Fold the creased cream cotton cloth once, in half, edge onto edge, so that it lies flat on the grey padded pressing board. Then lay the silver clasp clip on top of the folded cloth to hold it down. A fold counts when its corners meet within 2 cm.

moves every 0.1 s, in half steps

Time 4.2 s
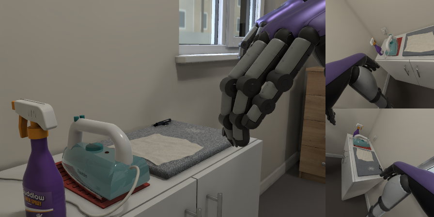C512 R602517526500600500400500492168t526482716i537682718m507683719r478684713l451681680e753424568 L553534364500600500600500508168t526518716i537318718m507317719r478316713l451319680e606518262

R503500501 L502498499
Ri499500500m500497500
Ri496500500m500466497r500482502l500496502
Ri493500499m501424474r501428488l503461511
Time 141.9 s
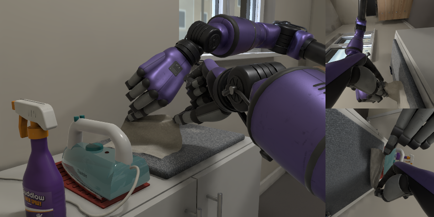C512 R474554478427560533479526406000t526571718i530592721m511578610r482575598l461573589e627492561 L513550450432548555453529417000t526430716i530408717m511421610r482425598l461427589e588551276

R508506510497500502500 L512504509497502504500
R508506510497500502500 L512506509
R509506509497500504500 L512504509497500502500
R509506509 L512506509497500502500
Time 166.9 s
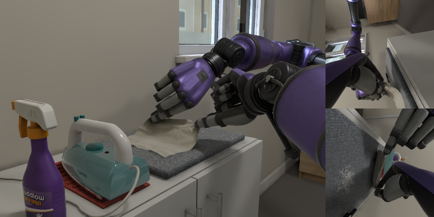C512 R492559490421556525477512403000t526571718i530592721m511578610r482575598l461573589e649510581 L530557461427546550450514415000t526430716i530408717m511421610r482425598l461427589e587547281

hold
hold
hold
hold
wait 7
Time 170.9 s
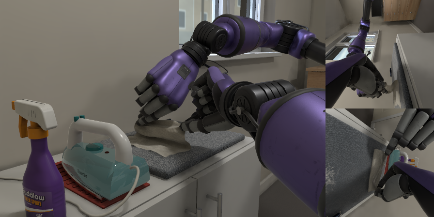C512 R482558479431563536481532407000t526571718i530592721m511578610r482575598l461573589e629491561 L517555447435548559455539420000t526430716i530408717m511421610r482425598l461427589e589558270

R493502492507500496500 L496504489504500495500
R495502491507500496500 L493504488506500494500
R495502491505502497500 L494504490505498497500
R495502491503500498500 L495506491505498497500
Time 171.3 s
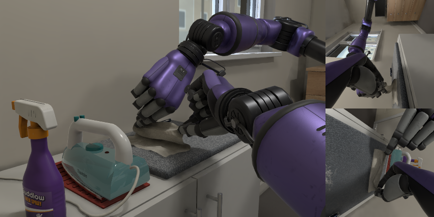C512 R481559477433564539482537409000t526571718i530592721m511578610r482575598l461573589e625488557 L516556445437548561456543421000t526430716i530408717m511421609r482425598l461427589e590562268

R496504493503500496500 L496504493505500497500
R496504493503500498500 L496504493503500496500
R494504494503500498500 L496504493503500496500
R496504493503500498500 L496504493503498496500e507528508
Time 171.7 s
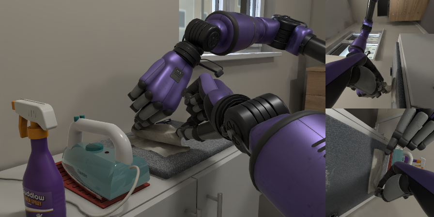C512 R479561476435564541483540410000t526571718i530592721m511578610r482575598l461573589e622486553 L514558443439548563457547423000t526430716i530408717m511421609r482425598l461427589e591566268

R497504495503500498500e465510474 L496506493503498496500
R497504495503500498500 L498504492503500498500
R497506495503500496500 L498508492503500498500
R494502494503500498500 L497506495503500498500
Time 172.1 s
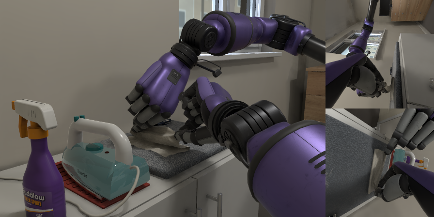C512 R478562475437565542484542411000t526571718i530592721m511578610r482575598l461573589e619486551 L513560442440548564458549424000t526430716i530408717m511421610r482425598l461427589e592570268

L501498497e503520510
hold
hold
L504500500
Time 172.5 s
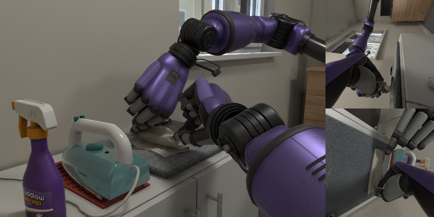C512 R478562474437565543484543411000t526571718i530592721m511578610r482575598l461573589e618486549 L512560442440547564458550424000t526430716i530408717m511421610r482425598l461427589e592570267

hold
hold
hold
L502494499
hold
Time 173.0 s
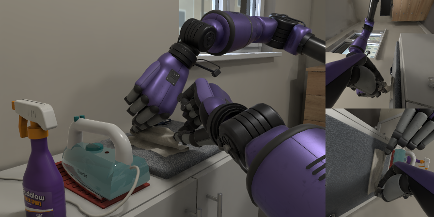C512 R478562474437565543484543411000t526571718i530592721m511578610r482575598l461573589e618486549 L512560441440547564458550424000t526430716i530408717m511421610r482425598l461427589e592570267

hold
L504498500
hold
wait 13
R504494503498500501500 L506492503
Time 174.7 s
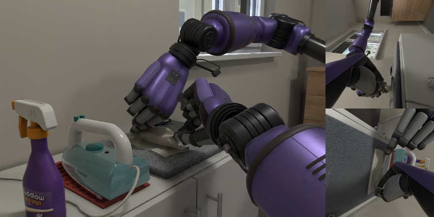C512 R478562474437565543484543411000t526571718i530592721m511578610r482575598l461573589e618486549 L512560441440548564458550424000t526430716i530408717m511421610r482425598l461427589e592570267

R506490506 L508486507498500501500
R508486507497500504500 L509484509497500502500
R508486507 L511484508497498504500
R507488508497500502500 L511486508497498504500
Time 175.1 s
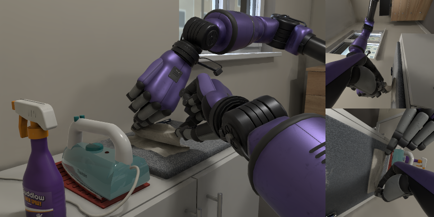C512 R479560476436564542483541410000t526571718i530592721m511578610r482575598l461573589e620486552 L514557443439547563458548423000t526430716i530408717m511421610r482425598l461427589e592567268

R507490508497500502500 L511486508497500504500
R508488510 L509484509497500502500
R509488509497500504500 L512486509497500502500
R511488508 L513486511497500504500
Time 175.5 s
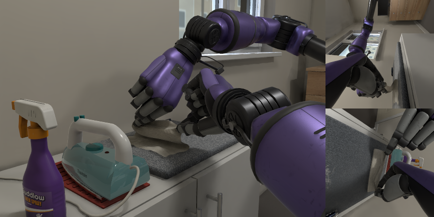C512 R480558477434564540482539409000t526571718i530592721m511578610r482575598l461573589e623487555 L515555445438548562457546422000t526430716i530408717m511421609r482425598l461427589e591562268

R512490509497500502500 L513488511496500505500
R510490510497500502500 L513488511496500505500
R511490512497500504500 L515486510496500505500
R512494509496500505500 L517490511495500503500
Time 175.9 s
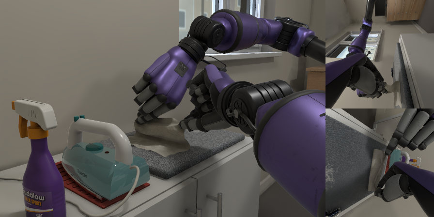C512 R482556479433563538482536409000t526571718i530592721m511578610r482575598l461573589e626488558 L517553447436548561456542421000t526430716i530408717m511421610r482425598l461427589e590558270

R512496509496500505500 L515490510496500505500
R512496514497500502500 L516492512496500505500
R513498511497500502500 L516494512496500505500e497496515
R511502512496500505500 L516494512496500505500
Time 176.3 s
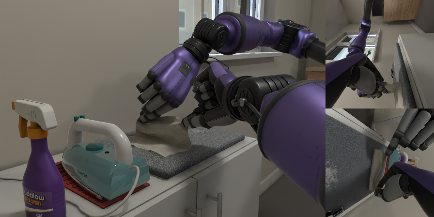C512 R484556481431563536481533407000t526571718i530592721m511578610r482575598l461573589e630491563 L519552450435548559455538419000t526430716i530408717m511421610r482425598l461427589e589554271

R511502512496500505500 L517498511494500506500
R512506514497500502500 L516506512495500503500
R511508512498500501500 L514506513497500502500
R510510510498500501500 L515508510497502504500
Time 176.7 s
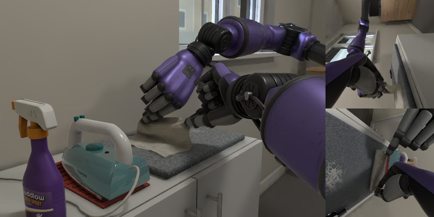C512 R486557483430562535480530407000t526571718i530592721m511578610r482575598l461573589e634494567 L521553452434548557454534418000t526430716i530408717m511421610r482425598l461427589e588551272

R510510510497500504500 L514508508497502504500
R509510509 L510510506
R508510507497500502500 L510510506497500502500
R506510503 L508510502
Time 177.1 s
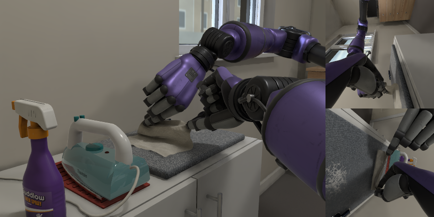C512 R487560485428561533480527406000t526571718i530592721m511578610r482575598l461573589e636497570 L522556453433548557453531418000t526430716i530408717m511421609r482425598l461427589e588552273

R504510503498500501500 L507506501
R501508497502500499500 L503506498
R497506495503500498500 L499504494502500499500
R495502491504500495500 L498502492505500497500
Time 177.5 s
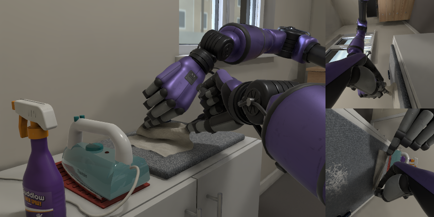C512 R487562485429561534480529406000t526571718i530592721m511578610r482575598l461573589e636497570 L522557453433547557453532418000t526430716i530408717m511421609r482425598l461427589e588553273

R493500492504500495500 L497502490504500495500e503524496
R491500489504500495500 L496502489504500495500
R491500489 L493500488504500495500
R490498487503500498500 L492500486
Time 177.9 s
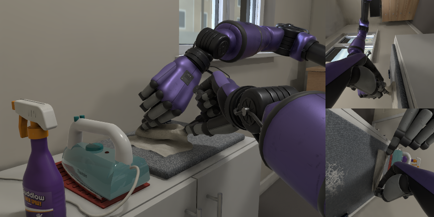C512 R485563482431563536481532407000t526571718i530592721m511578610r482575598l461573589e632494566 L520558450435548559454537419000t526430716i530408717m511421609r482425598l461427589e589555271

R491498489505500497500 L491500484503500496500
R491498489505500497500 L492500486504500495500
R490498487505500497500 L489502485506500494500
R490500487505500497500 L490504487506500494500
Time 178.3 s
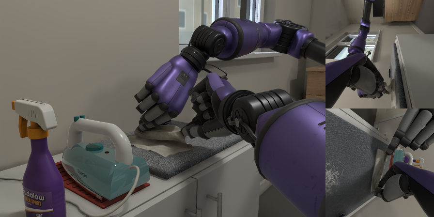C512 R482563480433564538482536408000t526571718i530592721m511578610r482575598l461573589e627491561 L518558448437548561455541421000t526430716i530408717m511421610r482425598l461427589e590559270

R491500489504500495500 L492502486506498494500
R493500488504500495500 L493504488506498494500
R494500490505500497500e458502466 L494502490505498497500e507538505
R492500490505500497500 L491504489505500497500
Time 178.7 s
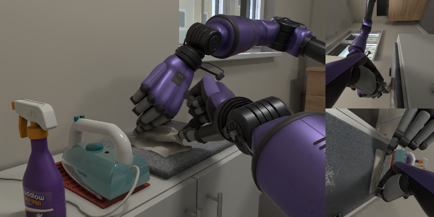C512 R481564477436565541484540410000t526571718i530592721m511578610r482575598l461573589e623488556 L515559445438548562457546422000t526430716i530408717m511421609r482425598l461427589e591564268

R493502492503500498500 L491504489504500495500
R492502490503500498500 L493506488504500495500
R495502491503500498500 L495502491504498495500e506536506
R499498494 L499502494
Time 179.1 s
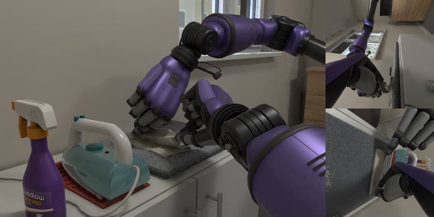C512 R479565476437565542485543411000t526571718i530592721m511578610r482575598l461573589e619487552 L513561443440548564459550424000t526430716i530408717m511421610r482425598l461427589e592569268

Le503520510
R501496502501500502500 L504496500501500502500e503518510
R502496499
hold
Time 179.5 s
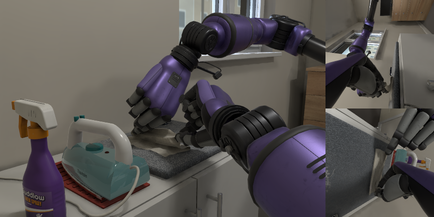C512 R479564476437565543484543411000t526571718i530592721m511578610r482575598l461573589e619487551 L513561443440547564459550424000t526430716i530408717m511421609r482425598l461427589e592569267

hold
R503496501500500500500
hold
hold
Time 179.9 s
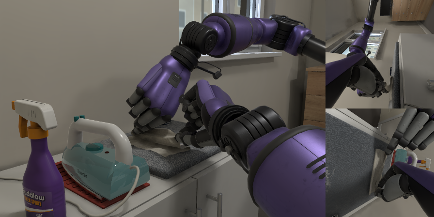C512 R479564476437565543484543411000t526571718i530592721m511578610r482575598l461573589e619487551 L513561443440547564459550424000t526430716i530408717m511421610r482425598l461427589e592569267

hold
hold
hold
R503498501
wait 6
R500498500502500499500 L502498499501500497500
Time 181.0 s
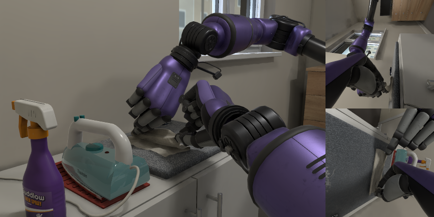C512 R479564476437565543484543411000t526571718i530592721m511578610r482575598l461573589e619487551 L513561443440547564459550424000t526430716i530408717m511421610r482425598l461427589e592569267

R499498498503500496500 L500500496
R496500497 L496502493503500498500
R495502496503500498500 L496504493503500498500
R496502497503500498500 L497504495503500496500
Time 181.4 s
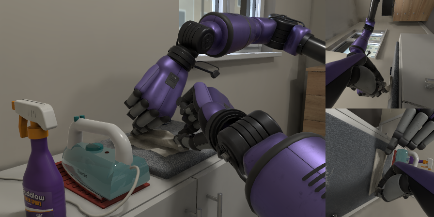C512 R478565475439566544486545412000t526571718i530592721m511578610r482575598l461573589e617486549 L512562442441547565459553425000t526430716i530408717m511421610r482425598l461427589e593572267

R498500497503500498500 L497504495503500496500
R498500497503500498500 L496504493503498498500
R497500495503500498500 L496504493503498498500
R495502496503500498500 L496504493503500498500
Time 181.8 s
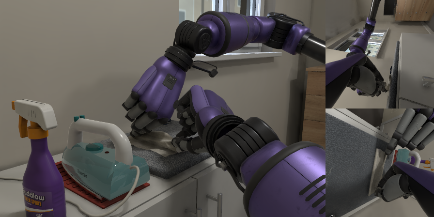C512 R477566474440566545487548413000t526571718i530592721m511578610r482575598l461573589e615485546 L511564440442547566461555426000t526430716i530408717m511421610r482425598l461427589e594576267

R495500496503500498500 L496504493503500496500
R497500495503500498500 L496504493503500496500
R497500495503500498500 L496504493505498497500
R498500497503500498500 L496504493
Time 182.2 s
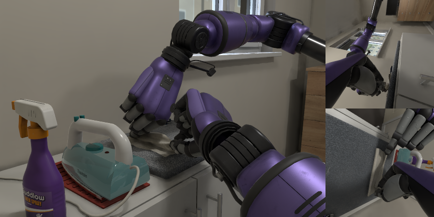C512 R476566473441566547488550414000t526571718i530592721m511578610r482575598l461573589e613485543 L509565439443547568462558428000t526430716i530408717m511421609r482425598l461427589e595580268

R496500497503500498500 L494506494503500496500
R496500497503500498500 L496502493503500496500
R498500497503500498500 L499504494503500496500
R498502497503500498500 L499504494
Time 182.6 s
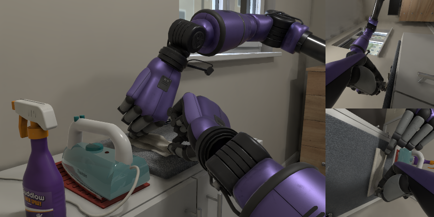C512 R475567473443566548489552415000t526571718i530592721m511578610r482575598l461573589e611484540 L508566438444547569463560429000t526430716i530408717m511421610r482425598l461427589e596583269

R498500497 L498504497502498499500
R499500498502500499500
hold
L504496500500500500500
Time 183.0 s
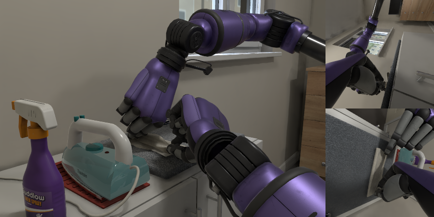C512 R474567472443566549489553416000t526571718i530592721m511578610r482575598l461573589e610484538 L507567437444546569464561430000t526430716i530408717m511421610r482425598l461427589e597585269

hold
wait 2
R503496501
hold
hold
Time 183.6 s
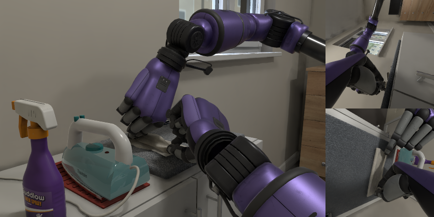C512 R474567472443566549489553416000t526571718i530592721m511578610r482575598l461573589e610484538 L507567437444546569464561430000t526430716i530408717m511421610r482425598l461427589e597585269

hold
hold
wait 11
R504496503 L506494503
R506494503 L510492506
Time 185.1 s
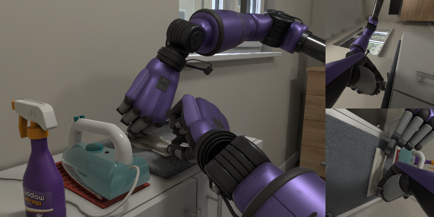C512 R474567472443566549489553416000t526571718i530592721m511578610r482575598l461573589e610484538 L508567438444546569464561430000t526430716i530408717m511421609r482425598l461427589e597585269

R507492505 L514490508
R507492505 L514490508
R507492505 L512488509e498502513
R506490506 L512486509
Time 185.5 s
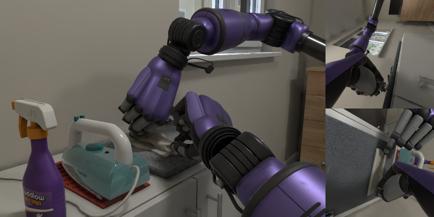C512 R476566473443566549489553416000t526571718i530592721m511578610r482575598l461573589e611483539 L510566440444546569464561430000t526430716i530408717m511421610r482425598l461427589e596582268

R508488507 L515486510
R508490507 L515488510
R508492507 L515486510
R508490507 L513484511
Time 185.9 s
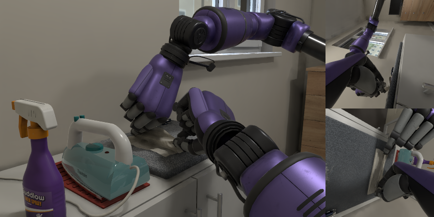C512 R477564475443566549489553416000t526571718i530592721m511578610r482575598l461573589e612483541 L512564442444547569464561430000t526430716i530408717m511421610r482425598l461427589e595580268

R510488506 L515484510
R509488504 L515484510
R507492505 L514486508
R506492506 L512486509e499506514
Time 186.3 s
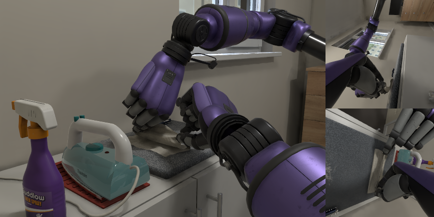C512 R478562476443566549489553416000t526571718i530592721m511578610r482575598l461573589e614482542 L514561444444547569464561429000t526430716i530408717m511421610r482425598l461427589e594576269

R508490507 L512486509
R507490505 L511486508
R505494504 L509492504
hold
